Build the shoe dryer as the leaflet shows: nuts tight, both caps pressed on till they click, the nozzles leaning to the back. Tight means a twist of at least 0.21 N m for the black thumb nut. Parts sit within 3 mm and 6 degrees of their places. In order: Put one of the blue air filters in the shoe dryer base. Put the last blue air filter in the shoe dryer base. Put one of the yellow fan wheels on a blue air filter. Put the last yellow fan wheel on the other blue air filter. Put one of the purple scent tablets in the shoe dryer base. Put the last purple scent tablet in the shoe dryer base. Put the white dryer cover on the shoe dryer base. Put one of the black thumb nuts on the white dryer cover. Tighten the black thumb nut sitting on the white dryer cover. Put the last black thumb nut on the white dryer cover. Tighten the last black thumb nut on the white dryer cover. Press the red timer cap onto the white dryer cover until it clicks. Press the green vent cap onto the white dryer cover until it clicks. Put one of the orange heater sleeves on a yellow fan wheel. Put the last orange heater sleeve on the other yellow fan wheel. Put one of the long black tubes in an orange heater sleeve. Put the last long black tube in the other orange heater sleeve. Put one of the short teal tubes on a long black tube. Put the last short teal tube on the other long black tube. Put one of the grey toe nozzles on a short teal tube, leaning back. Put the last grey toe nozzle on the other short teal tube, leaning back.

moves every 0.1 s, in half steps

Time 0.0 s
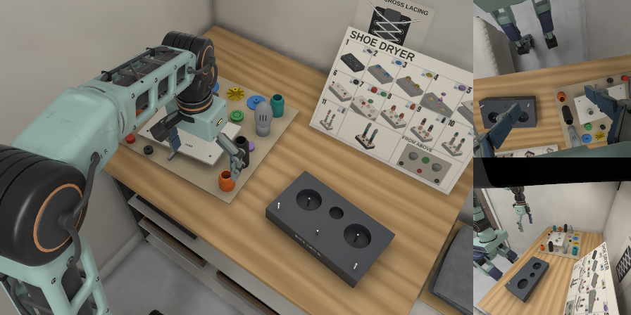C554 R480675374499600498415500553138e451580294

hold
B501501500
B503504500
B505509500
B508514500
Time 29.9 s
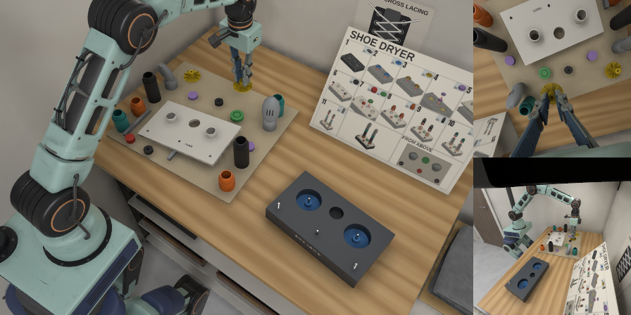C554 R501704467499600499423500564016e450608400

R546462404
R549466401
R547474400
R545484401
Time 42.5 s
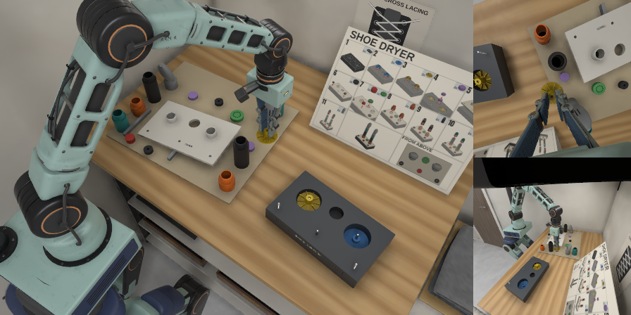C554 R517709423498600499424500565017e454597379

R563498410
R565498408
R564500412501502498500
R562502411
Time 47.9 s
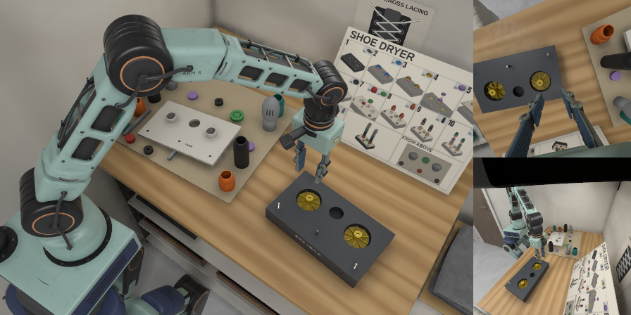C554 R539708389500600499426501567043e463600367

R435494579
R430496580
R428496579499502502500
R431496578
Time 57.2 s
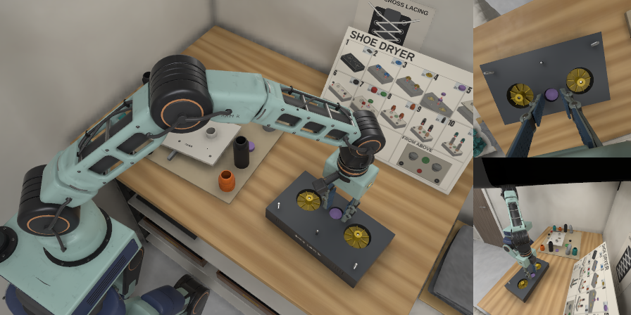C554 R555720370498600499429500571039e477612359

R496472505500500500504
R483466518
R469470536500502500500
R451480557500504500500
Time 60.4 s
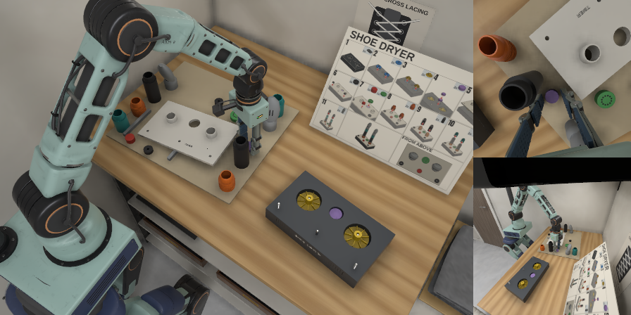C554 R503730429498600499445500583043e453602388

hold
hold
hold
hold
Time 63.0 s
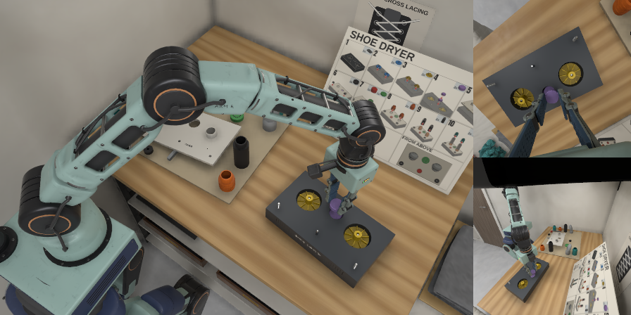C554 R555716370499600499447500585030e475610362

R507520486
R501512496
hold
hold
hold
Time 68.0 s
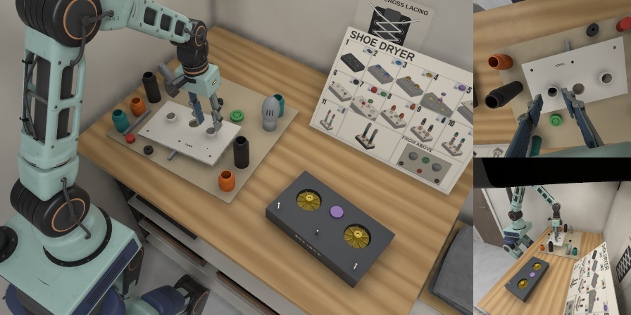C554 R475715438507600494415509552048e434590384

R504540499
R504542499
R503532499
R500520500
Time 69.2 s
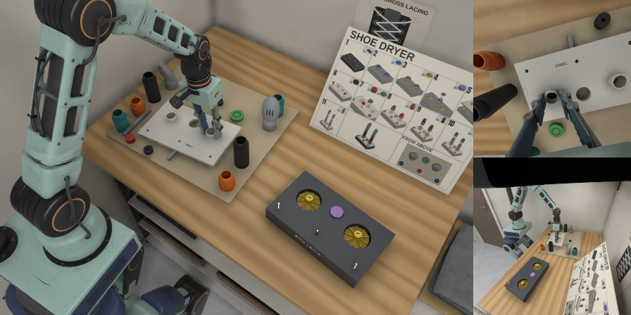C554 R476725438507600494415509552033e438594388

hold
hold
hold
R500488500
R502472501
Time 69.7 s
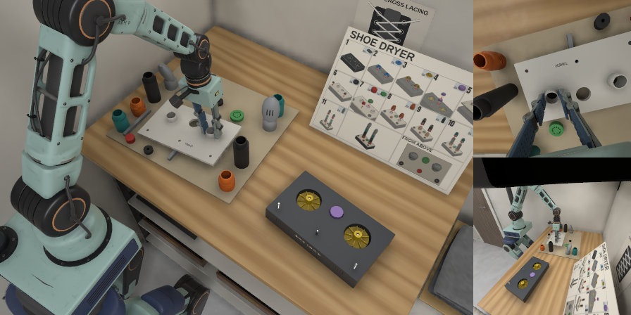C554 R476723438507600493415510552033e437593388

R502452501
R503436499
R504424495501502503500
R506418494
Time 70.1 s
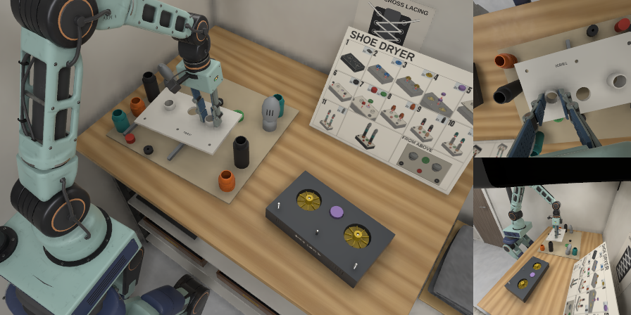C554 R477711437507600494415509552033e433589381

R507426492501504503500
R511436491
R521450482499504502500
R532462469499506502500
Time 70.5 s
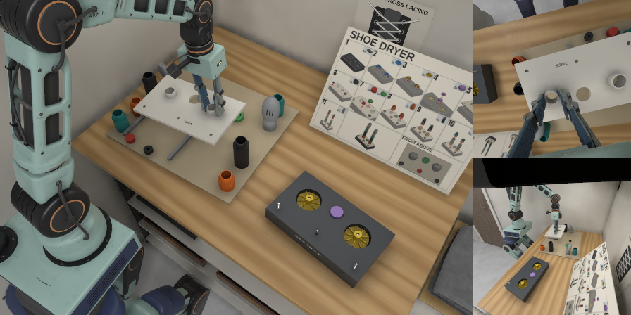C554 R481696434506600494417508555033e430586375

R547470455501506503500
R557478444501504503500
R566486438501504503500
R571490436500506500500
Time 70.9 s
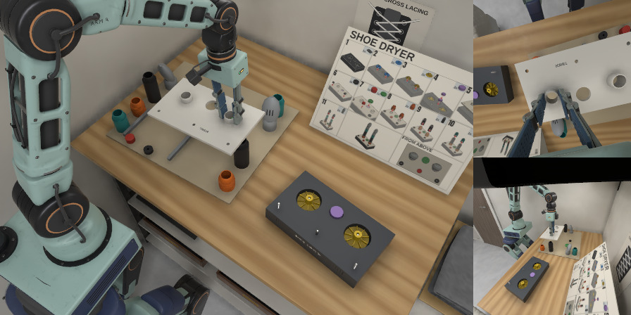C554 R492692423504600495418506557033e431584370

R573492434500506500500
R574494432
R572498432501504503500
R572500432502506501500
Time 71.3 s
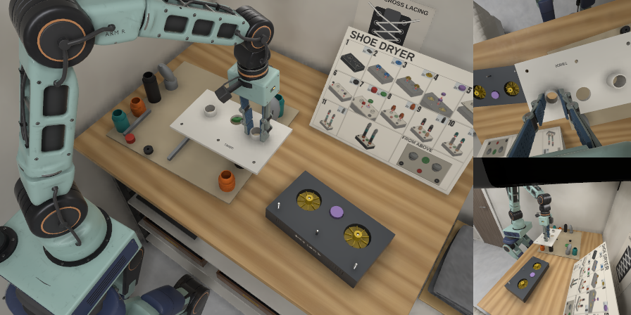C554 R510691406503600495421505561033e437586368

R573502430500506500500
R570502431500506500500e541512486
R570502431500506500500
R570502431502504501500
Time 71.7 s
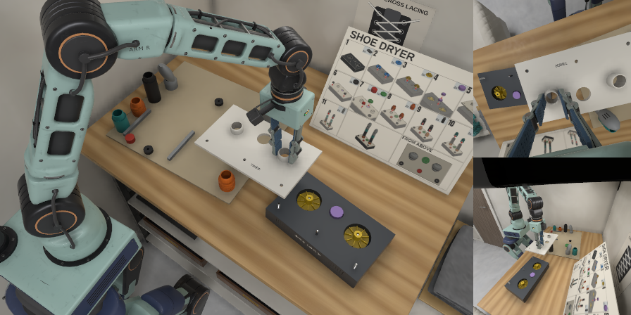C554 R524692392503600495423505564033e446588365

R569504435502504501500
R572504432500506500500
R573506434502506501500
R573510436502504501500
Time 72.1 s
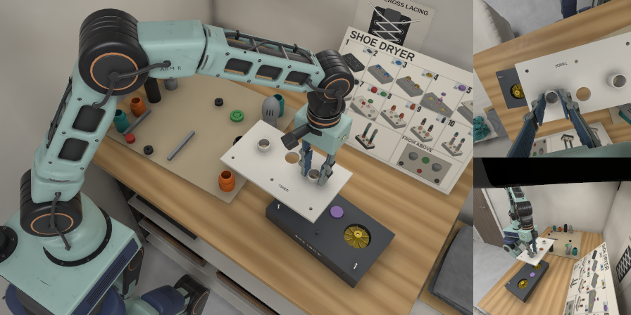C554 R542693375501600496426503567033e457594362

R573514434500504500500
R568516437500506500500
R567522441500506500500
R562532449502504501500
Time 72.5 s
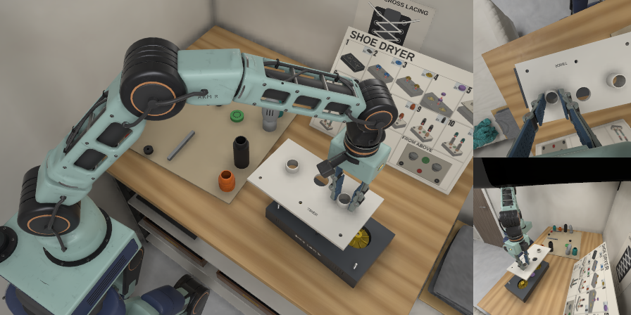C554 R555697363500600496428503569033e469603358

R552542459502504501500
R541546466
R529542476
R520536486
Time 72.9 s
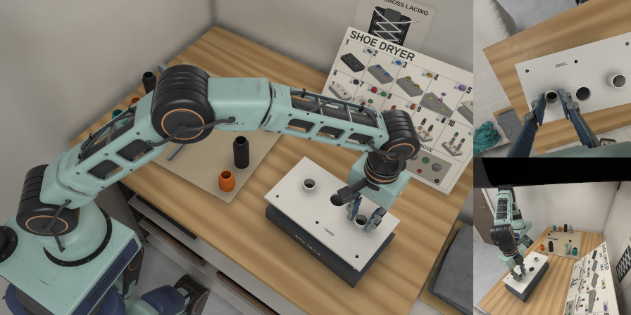C554 R564707355500600497429502570032e479613355

R508528494500502500500
R503518499
R500508500
hold
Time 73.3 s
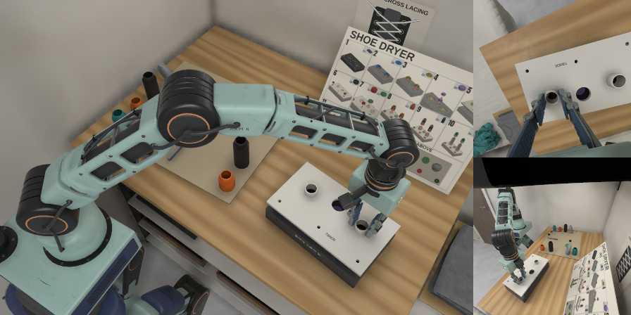C554 R566711354500600497430503571032e481616355

hold
R500498500498500506500
R500498500497500509500
R501500503497500508500
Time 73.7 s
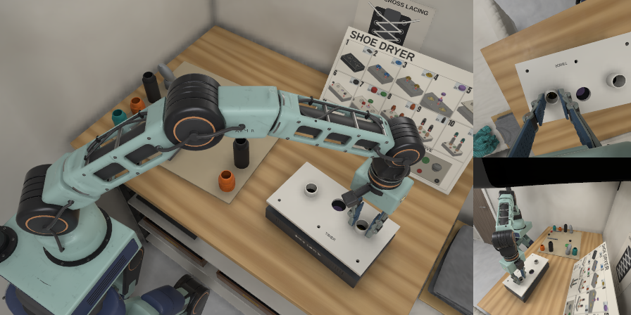C554 R566711355496600495430501571033e482618355

hold
hold
hold
R501502498
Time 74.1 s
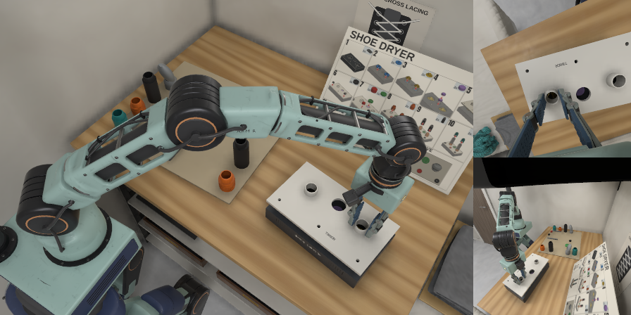C554 R566711355496600495430501571032e483619356

R501506496499500502500
R501508498
R500508500
R497506501
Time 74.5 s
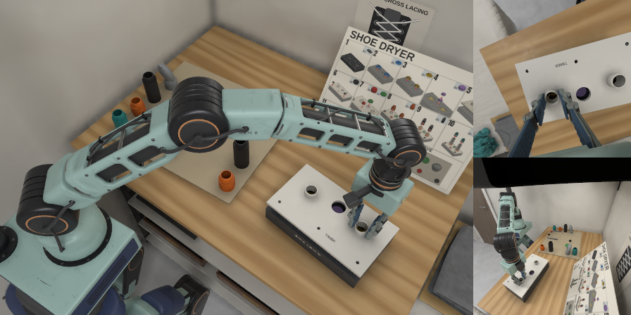C554 R566713354495600494430501571033e484620356

R498506499
R500506500
R500506500
hold
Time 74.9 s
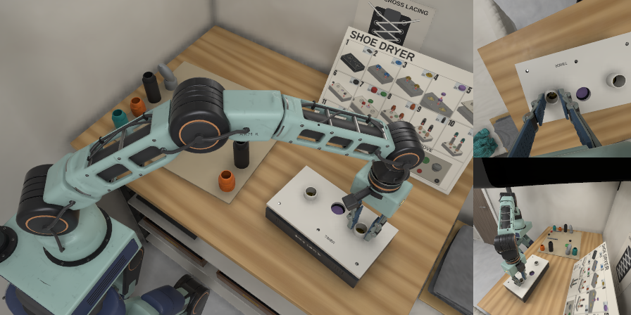C554 R566715354496600494430501571032e484621356

hold
hold
R499508502
R499516502
R499518502
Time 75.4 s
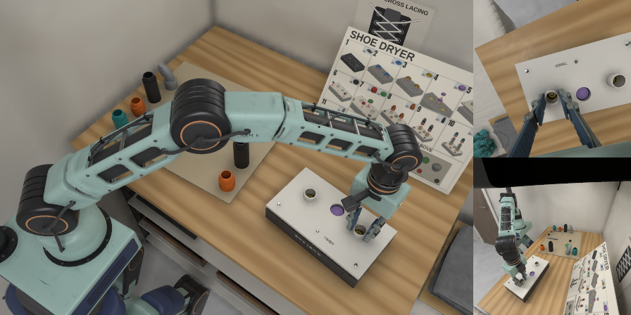C554 R566717354495600494429501571032e484621356

R500512500
R500506500
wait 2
R500498500
R500496500500500500514
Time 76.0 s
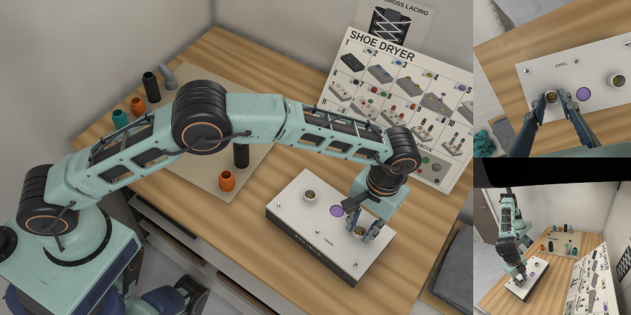C554 R566719354495600494429501571032e485622356

R500496500500500500509
hold
hold
R499498497
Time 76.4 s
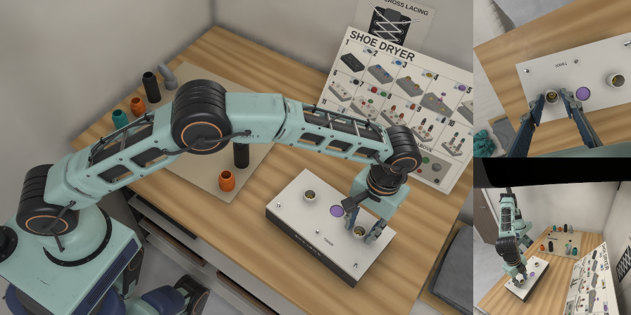C554 R566718354495600494429501571042e485622356

R498484499
R497468501
R494462511
R483464524
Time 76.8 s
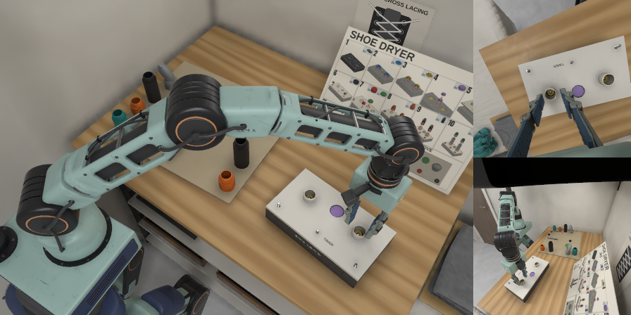C554 R565712355496600494429501571042e483619356

R466474543500498500500
R453482564500496500503
R444490578500496500500
R442494584502496501500
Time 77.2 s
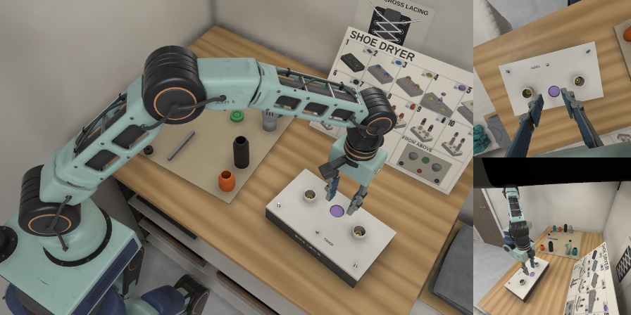C554 R554708371496600494428501569045e475610362

R439496585502496501495
R437498586502496501500
R434498587500494500500
R435496583500494500500
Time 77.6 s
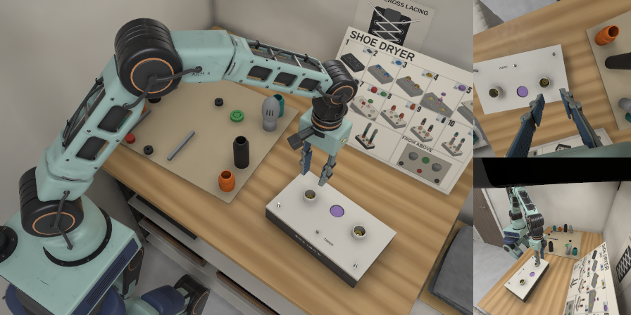C554 R540707390497600495425501566040e466603369

R435496585502496501500
R437498586502496501500
R437500586502494501500
R437500586
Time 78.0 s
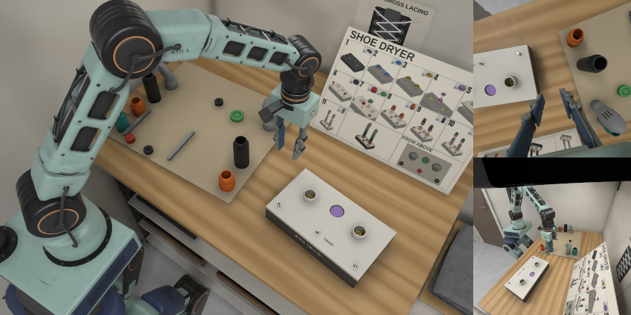C554 R526707409498600496423501563040e458598375

R438500582502496501500
R440502583502494501500
R442506584
R442508584500496500500
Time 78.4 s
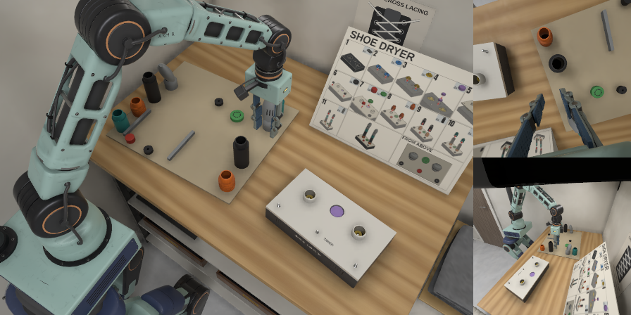C554 R513708428498600496421501561040e452597382

R442506584502494501500
R442506584503494499500
R440510583503496499500
R438514582502496501500
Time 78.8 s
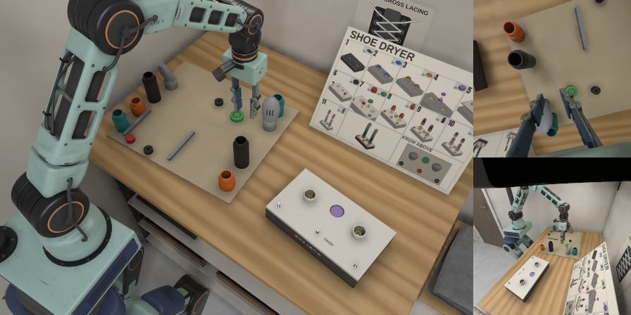C554 R502709444499600497419501558040e448599389

R438516582502496501500
R440518581502494501500
R442524582503494499500
R445532579503496499500
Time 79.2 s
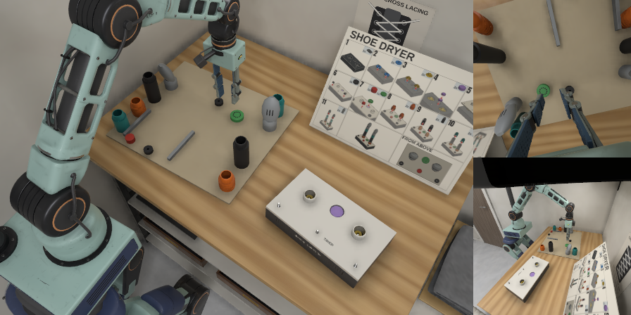C554 R487715465499600498416500555040e444603399

R455534563502496501500
R470534545502496501500
R483528526
R492522512
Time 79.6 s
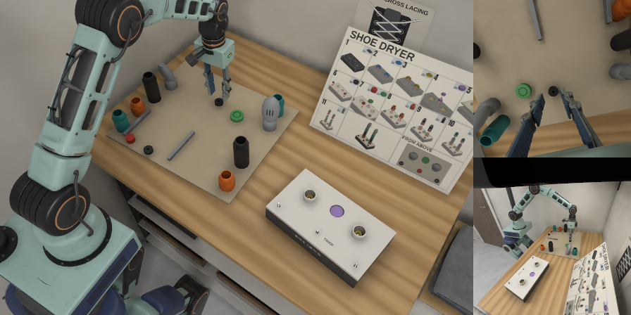C554 R481721473499600498415500553040e443609406

R497510503
hold
hold
hold
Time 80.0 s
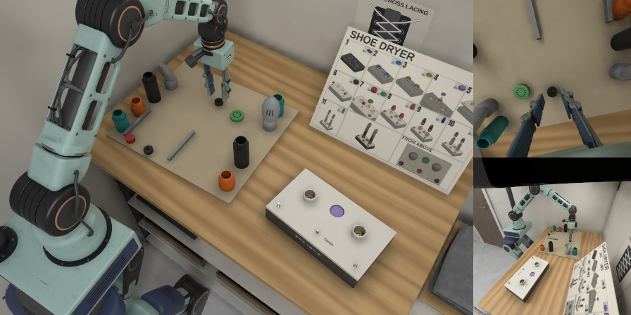C554 R481722473499600499415500553040e443610406

R500512500
R500522500500498500500
R500530500
R500530500
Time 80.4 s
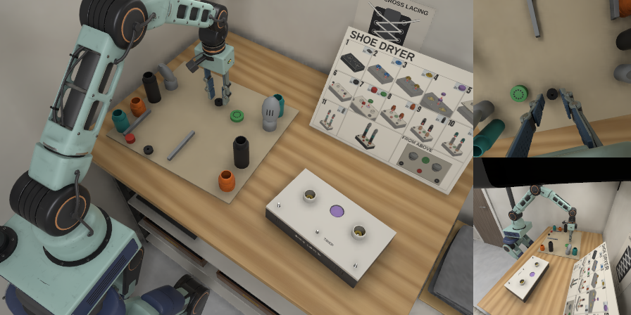C554 R481727473499600498415500552040e444611408

R500524500
R499514502
R500506500
R500502500
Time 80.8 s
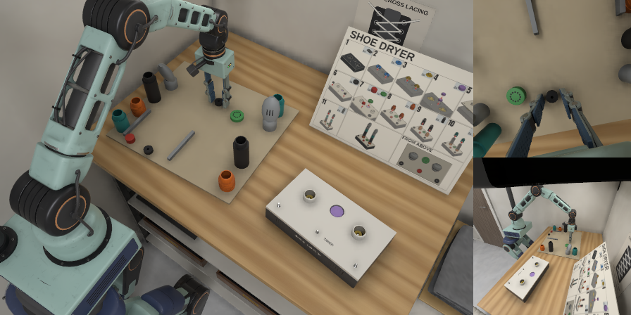C554 R481730474499600499415500552040e445613409

R500500500500500500475
hold
hold
hold
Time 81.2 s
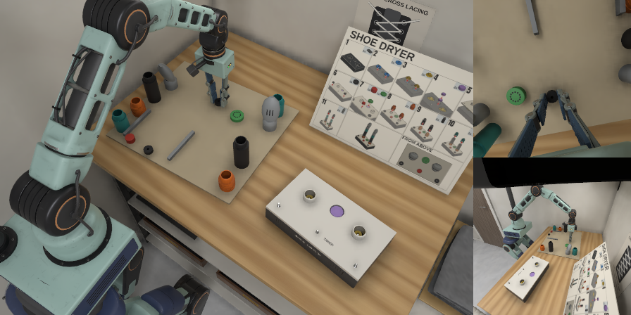C554 R481730474499600499415500552025e445613409

hold
hold
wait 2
R500482500
R501462498
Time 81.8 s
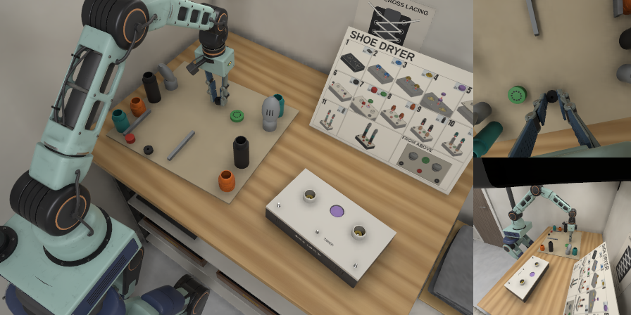C554 R481727474499600499415500552025e444612408

R503440484500496500500
R509426467498492499500
R514424446500488500500
R518432428500484500500
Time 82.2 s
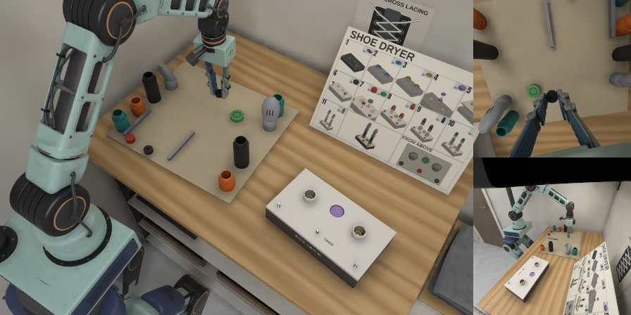C554 R483712464500600499411500546025e442603400

R520444416497480501500
R522454410497478501500
R532460407497478501500
R541462406497478501500
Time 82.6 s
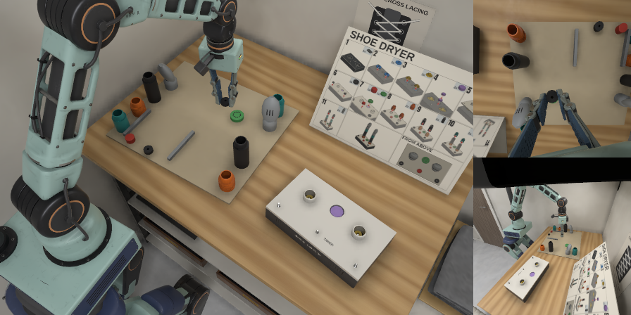C554 R489702444500600499405500531025e440593385

R545470406498478499500
R545476406500478500500
R545482406500476500500
R548488404497476501500
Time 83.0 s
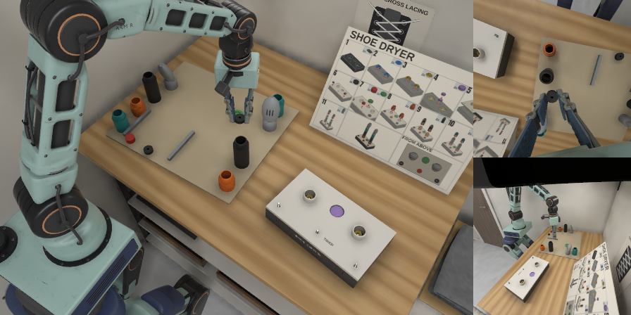C554 R498697426500600499401500516025e439588373

R549494407497478501500
R553496406498478499500
R552500406498478499500
R549504407498478499500
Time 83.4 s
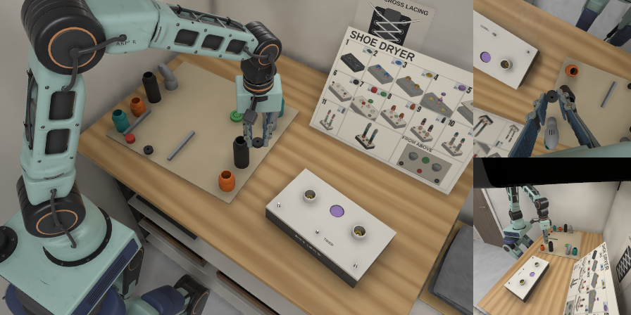C554 R508696405500600499400500498025e441586365

R545512406498478499500
R540520408500478500500
R535532411500478500500
R532542420499478497500
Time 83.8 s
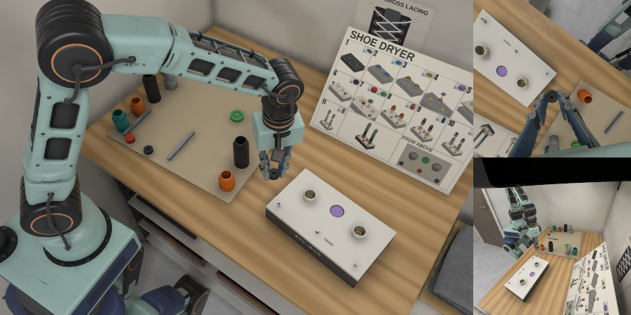C554 R518702382500600499402500479025e446587360

R522548436499480497500
R514548454498484499500
R506536477498490499500
R501526492500494500500
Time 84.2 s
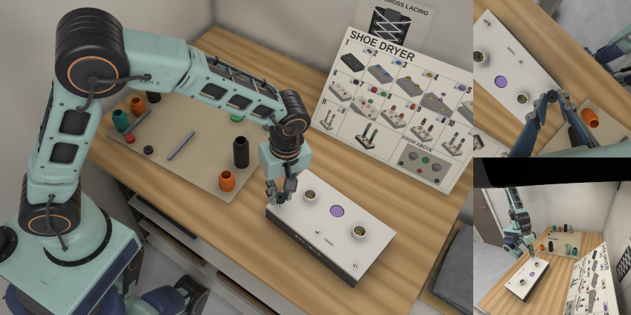C554 R521711374500600498405500470025e451590357

R499512497
hold
hold
R497504501
R497508501
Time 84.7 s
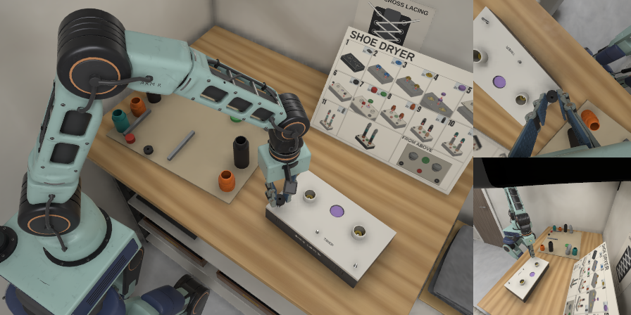C554 R520712374501600499405500468025e452590357

R497514501
R500516500
R500512500
hold
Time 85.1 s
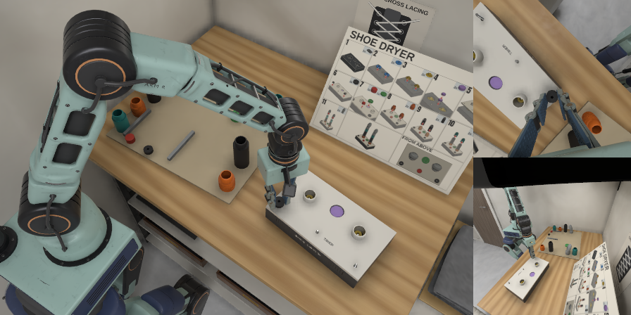C554 R520715374500600498405500468025e453591357

hold
hold
R500506500
R500512500500502500500
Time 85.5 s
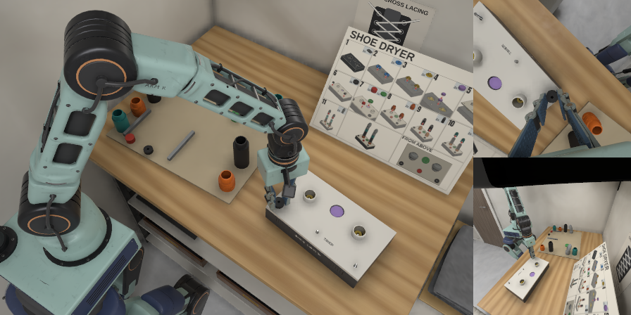C554 R520716374501600498405500469025e454591357

R500510500500518500500
R500504500500540500500
R500504500500570500500
R499504502500596500500
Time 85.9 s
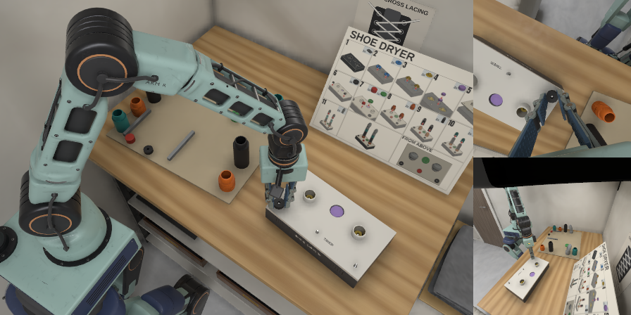C554 R520717374500600498400500508025e454592359

R499504502500608500500
R501504503500608500500
R501504503500610500500
R501506503500612500500
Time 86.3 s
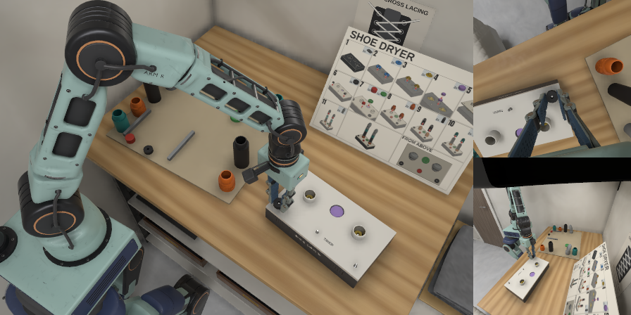C554 R521717374499600499439500579025e452592365

R501504503500610500500
R501504503500610500500
R501504503500610500500
R501504503500610500500
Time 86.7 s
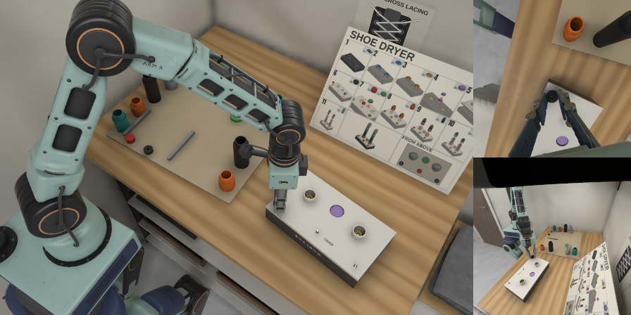C554 R521717374498600500507500600025e451593371

R501504503500610500500
R501504503500610500500
R501502503500612500500
R502502501500612500500
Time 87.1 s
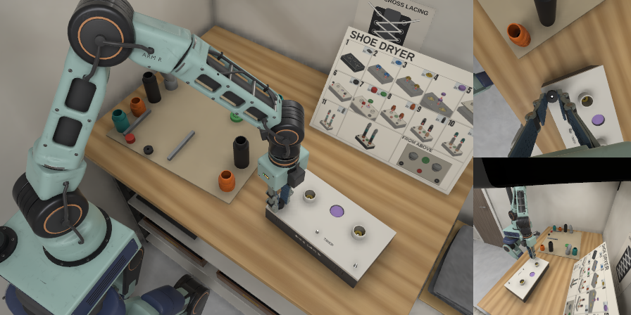C554 R521717373499600501585500553025e450594377

R502502501500612500500
R502502501500610500500
R502502501500610500500
R502502501500610500500
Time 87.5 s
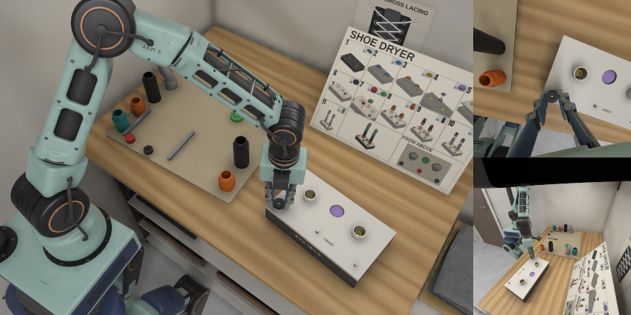C554 R521717373500600502599500483025e449597385

R502502501500610500500
R502504501500610500500
R502504501500610500500
R502504501500610500500
